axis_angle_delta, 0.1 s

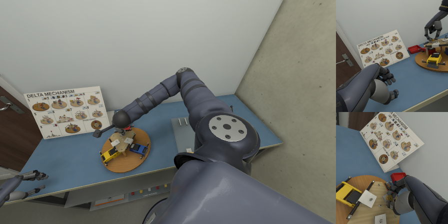R 516 -217 127, 1 0 -100, 97 -26 0, 11, tips 15 34 124, 24 60 125, 6 60 125, -10 42 56, -22 41 51. L 612 143 102, 0 -47 -88, -68 65 -34, 20, tips 15 -30 124, 21 -64 126, 4 -64 125, -12 -65 122, -27 -67 110. Base. Head -55 46. Camera 95 -67 661, 40 -57 -72, -82 -57 0

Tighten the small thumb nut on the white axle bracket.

right position: 0.2 -0.1 0.0; rotation: -0.02 0.01 -1.00 25.5; gripper: 0.0; thumb: 0.4 2.5 -1.0; index: -0.3 -1.3 -0.5; middle: 0.0 -1.1 -0.5; ring: 0.0 0.0 0.0; little: 0.0 0.0 0.0
left position: 0.0 0.0 -0.1; rotation: -0.66 0.75 0.06 0.1; gripper: 1.9; thumb: 0.0 0.0 0.0; index: 0.0 0.0 0.0; middle: 0.0 0.0 0.0; ring: 0.0 -0.1 0.0; little: 0.0 -0.1 0.0
base: 0.0 0.0 0.0
